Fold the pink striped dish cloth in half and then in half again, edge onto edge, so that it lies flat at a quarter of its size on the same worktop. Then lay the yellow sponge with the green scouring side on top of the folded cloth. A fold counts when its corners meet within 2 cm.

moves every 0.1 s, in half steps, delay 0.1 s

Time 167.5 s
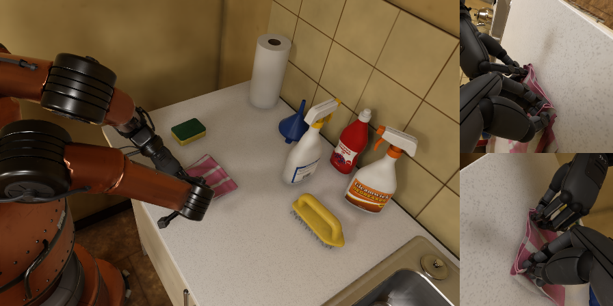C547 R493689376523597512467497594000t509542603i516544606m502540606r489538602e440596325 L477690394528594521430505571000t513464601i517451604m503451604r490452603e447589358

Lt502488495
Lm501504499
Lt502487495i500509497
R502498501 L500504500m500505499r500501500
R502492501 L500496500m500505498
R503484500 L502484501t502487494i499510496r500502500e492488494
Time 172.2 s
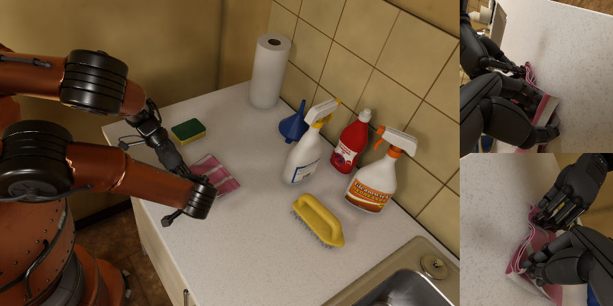C547 R495688377523596512467496594000t509542603i516544606m502540606r489538602e439597326 L479689399530594516442505581031t513481605i519435605m503440605r490439602e451589364

L492466504t500503500i499502500
L489468507i499504500
L493480505
hold
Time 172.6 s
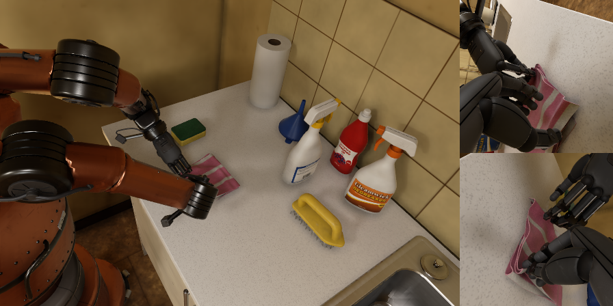C547 R495688377523596512467496594000t509542603i516544606m502540606r489538602e439597327 L477683399530594517442504581040t512486605i518432606m503435605r489434602e448584363

hold
hold
R502500494t506514493i500486494m502494497r500501500
R505500491t505505497i501491496m502497498r500504500 Lt500506500i500495500m500495500r500494500
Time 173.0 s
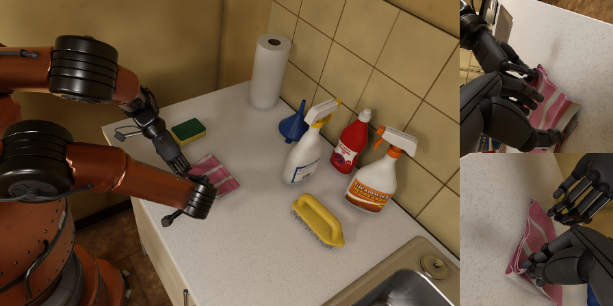C547 R495688377523596512467496594000t510542603i517543606m502540605r489538602e440598326 L477682399530594517442504581040t512487605i518434606m503435605r489434602e448583363

R506496489t503487501i500508500m501512500r500513500 L503496503497490500500t500513500i500488500m500488500r500487500
R503488490t501490502i498504500m501507501r500507500 L508494506494478501500
R505470491t502476502i499517500m499516501r500513500 L509494510490464502500i500494499e496486502
R503458490t501484502i499507499m500506500r500505500 L508494512487456503500m500497500e494484501
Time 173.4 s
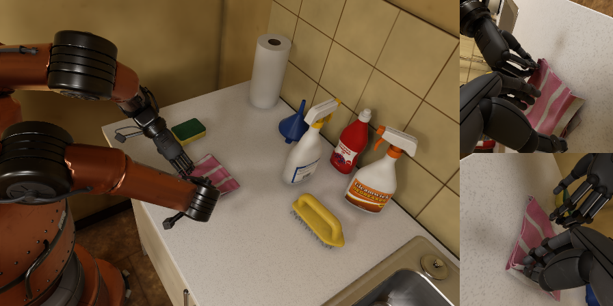C547 R496686375523596512467496594000t512535603i518548606m503547605r489547602e440597325 L478681400528595517433506574062t512498605i518423606m503424605r489423602e448582364

R502466486t500487500i499509499m500510499r500508500 L511494512487452503500e492480501
R499478476t500495500m501506500r500507500 L513496513489452504500e492480501
R497480463t500498500i500503500 L515500510489452504500e491482498
R495478456 L516502508487452503500e491486498
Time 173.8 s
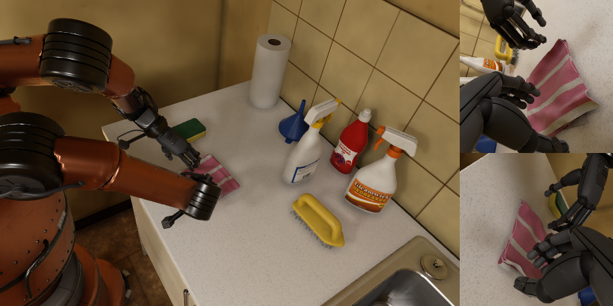C547 R496679371524596512467496594026t513520604i517559605m503557605r489557602e439591323 L481681403519597517411510545064t512500605i518423605m503422605r489422602e446578364

R493478452 L515504507487452503500
R491478451e495472465 L515504510490452502500
R492484460e496478471 L514506509490452502500
R494488469e497486479 L513508506487452503500
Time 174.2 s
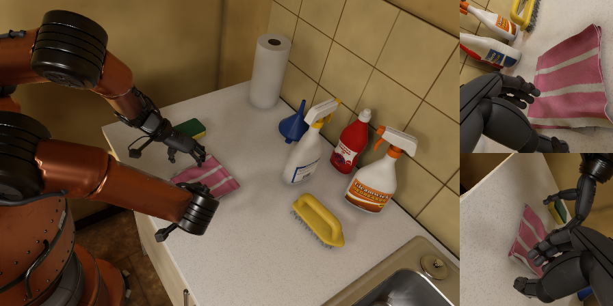C547 R495675359524596512467496594026t513520604i517559605m504558605r489559602e438584315 L484682405510599513401510504064t512500605i518423605m503422605r489422602e444575364

R497494485e499494489 L511510506487452503500
L511512506489454504500
R500500500 L506512505492462504500
L502510501493472502500
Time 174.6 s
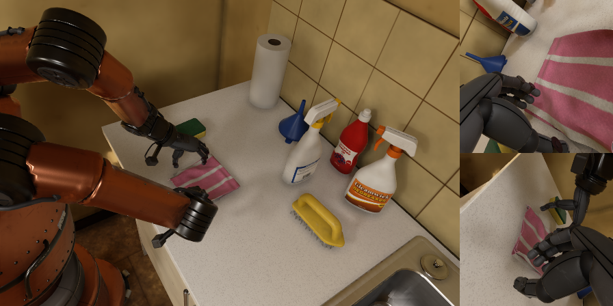C547 R494674358523596512467496594026t513520604i517559605m504558605r489559602e437583313 L486685406504600507405506470064t512500605i518423605m503422605r489422602e444574363

L500504500497486500500
hold
L499500502500500500500
hold
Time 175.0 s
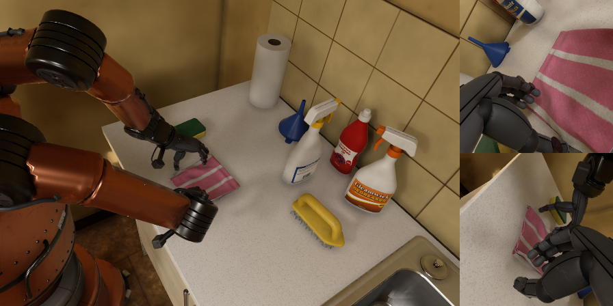C547 R494674357523596512467496594026t513520604i517559605m504558605r489559602e437583313 L486685406504600505407505464064t512500605i518423605m503422605r489422602e444575363

hold
L492508501501500496500
L483516502502500494500
L487518500
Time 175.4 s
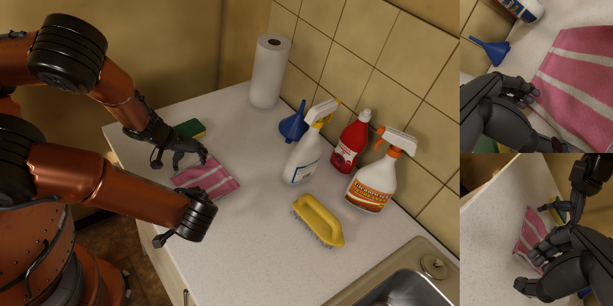C547 R494674357523596512467496594026t513520604i517559605m504558605r489559602e437583313 L485687406506600506407508464064t512500605i518423605m503422605r489422602e445578361

L497514497501500498500
L504510495500500500500
L505508494499500502500
L504508498499500504500
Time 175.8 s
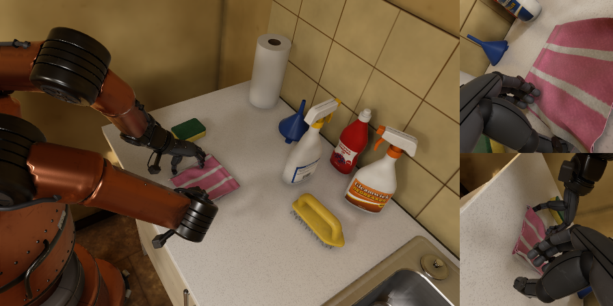C547 R494674357523596512467496594026t513520604i517559605m504558605r489559602e437583313 L485690406506600506407508464064t512500605i518423605m503422605r489422602e445580360

L503510500499500504500
Lt501499500
Lt502498500
Lt502498500
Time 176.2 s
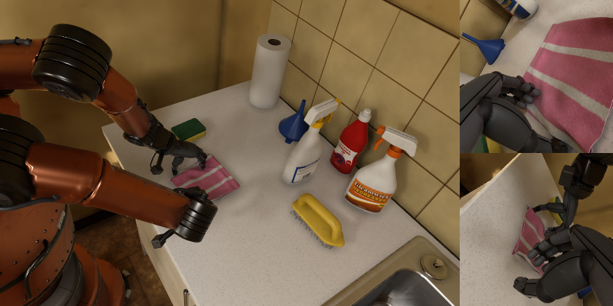C547 R494674357523596512467496594026t513520604i517559605m504558605r489559602e437583313 L485690405504600505407505464066t511501604i518423605m503422605r489422602e446579362

Lt502497500
Lt503499501i500497500m500498500r500498500
L502506501499500502500m500497500
L506506502t503503501i500495500m501494500r500495500
L507508504499502502500t503504500m501493499
L506508502t503504500i500496500m501491499r500495500
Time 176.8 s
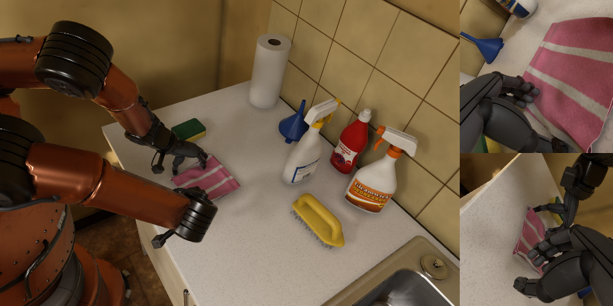C547 R494674357523596512467496594026t513520604i517559605m504558605r489559602e437583313 L486690406502600505407504464071t512503605i518418605m504420605r489418602e446579364

L506508502t503505499i500496500m500490499r500496500
L507508501t503506499i499495500m500490500r500495500
L506508499501502498500t504507498i499494498m499491500r500495500
L503508500
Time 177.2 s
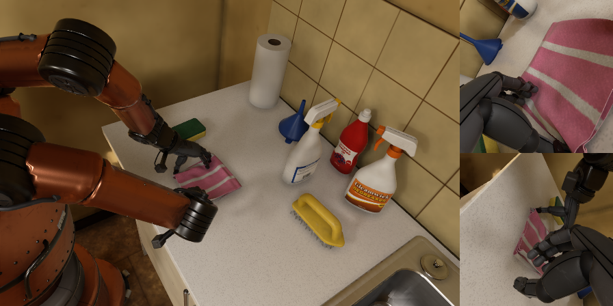C547 R494674357523596512467496594026t513520604i517559605m504558605r489559602e437583313 L487691406502600504407503464080t512508604i518413605m504410604r489413602e447579365

Lt504504498i500496498
Lt503502499m500500501
Lt502501499i501495498m500502500
Lt503499500m500503500
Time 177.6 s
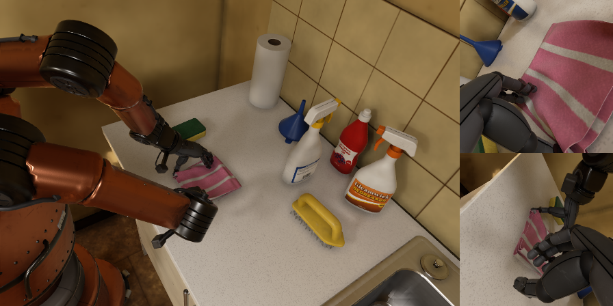C547 R494674357523596512467496594026t513520604i517559605m504558605r489559602e437583313 L488691406502600505406504465080t514513602i517412605m503405605r489409602e447579364

Lt503498500i501495498m500504500
Lt503497501m500504501
Lt503496501m500504501
Lt502495501m500505501
Lt502494501m500505501
Lt502494501m500506501
Lt501496501
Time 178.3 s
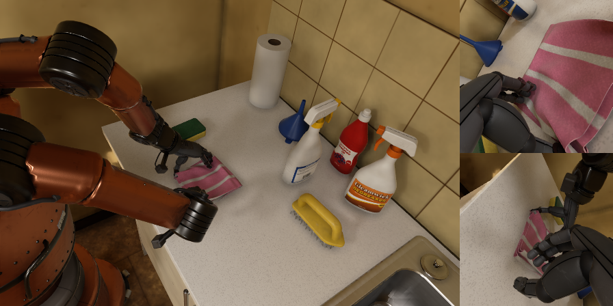C547 R494674357523596512467496594026t513520604i517559605m504558605r489559602e437583313 L488691406503600505406504465080t517509602i518410604m503409605r489409602e447579364

L500506500i500498499
Li500501500m500505501
hold
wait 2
Li500497499m501503501
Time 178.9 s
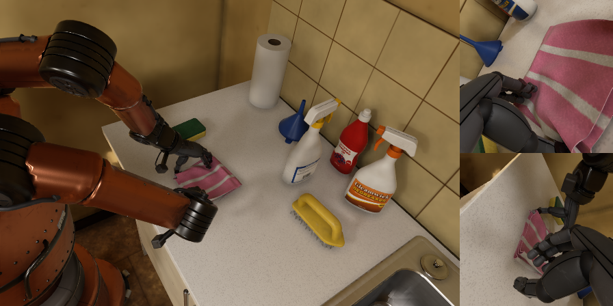C547 R494674357523596512467496594026t513520604i517559605m504558605r489559602e437583313 L488691406503600505406504465080t518508603i518413605m503412605r489409602e447579365

Lt499498500m501502501
Li500497499
Lt498498500i500498499
Li500499500m500502501
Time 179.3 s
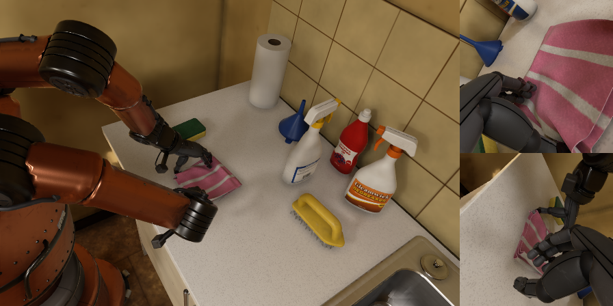C547 R494674357523596512467496594026t513520604i517559605m504558605r489559602e437583313 L488691406503600505406504465080t517508602i518411604m503411605r489409602e447579365

Lt498499500
Lt497498500i500499500m500501501
Lm501501501
hold
Lt498499500
Lt498499500m501501500
hold
Lt498499500m501500500
hold
Lt497499500
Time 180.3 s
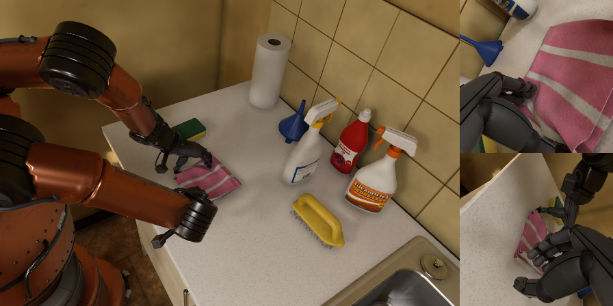C547 R494674357523596512467496594026t513520604i517559605m504558605r489559602e437583313 L488691406503600505407504465080t513507602i518411604m503411605r489409602e447580364

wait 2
L499500502
L497492503
L494484508t499501501
L491476511t500498503i500503501m499504500r500504500
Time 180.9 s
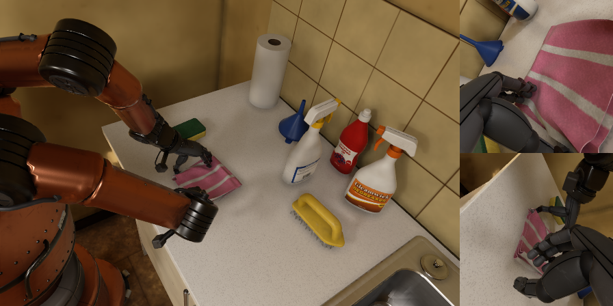C547 R494674357523596512467496594026t513520604i517559605m504558605r489559602e437583313 L488690407502600505406504465080t512507602i518411604m504411606r489409602e447579365

L488468508t501498503e488470505
L489464504t501499501r500504500e483468502
L492476501
hold
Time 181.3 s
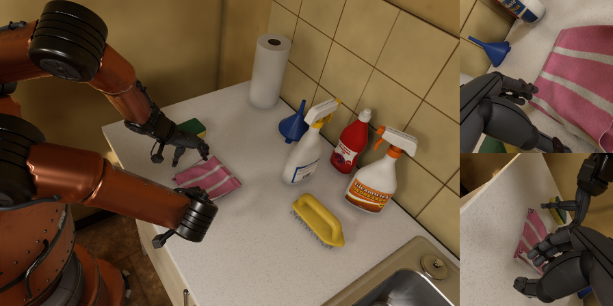C547 R494674357523596512467496594026t513520604i517559605m504558605r489559602e437583313 L485683408503600505406504465078t512506605i518415606m503415606r489414602e444572366

hold
hold
L498498496500512500500t500487500i500509500m500511500r500511500
L495494491501524498500
L494494485504534498500t500489500i500508499m500511500r500511500
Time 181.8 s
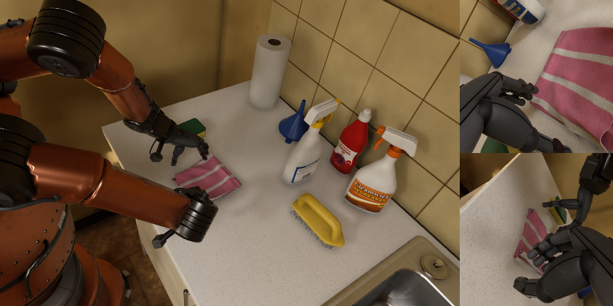C547 R494674357523596512467496594026t513520604i517559605m504558605r489559602e437583313 L485683408503600505404504471067t513500605i517421606m503420606r489420603e444571367

L494494479505544497500i500508499m500506500r500509500
L494496476505548497500t500495500i500504500m500505500r500504500e505504507
L492498478504548495500i500505500m500505500r500504500e506506508
L494500479503548497500t500497500i500501500m500501500e509510510
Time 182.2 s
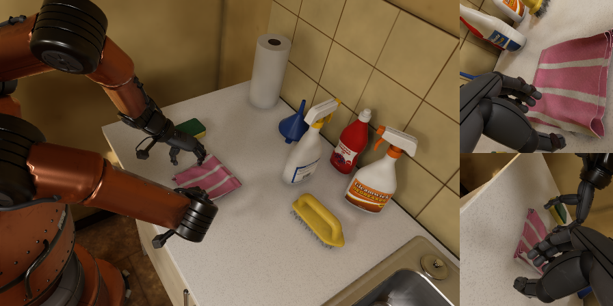C547 R494674357523596512467496594026t513520604i517559605m504558605r489559602e437583313 L484682403507599507400507504050t513491605i517429606m503429606r489430603e445572369

L495500481504548498500t500491499i500506499m500503499
L495502478505548497500t500497500i500502500
L494502476504548495500t500490499i500506500m500505499
L495504478505548497500t500504500i500499500m500500501
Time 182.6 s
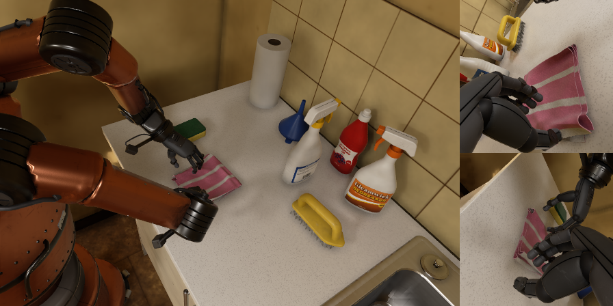C547 R494674357523596512467496594026t513520604i517559605m504558605r489559602e437583313 L483682398512599507408509539040t513485604i517433605m503433605r489431603e447573371

L495506481505548497500m500499500e510518503
L494508485503540497500m500498500e510520500
L495508491501528498500
L497504495500514500500
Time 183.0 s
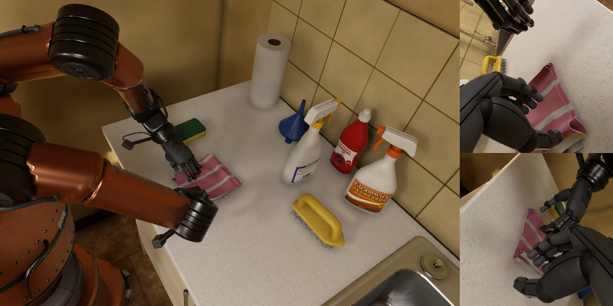C547 R494674357523596512467496594026t513520604i517559605m504558605r489559602e437583313 L482683395517598506424509565043t513488604i517433605m503433605r489432603e448576371

L500500497500504500500
hold
hold
L503508500498500499500
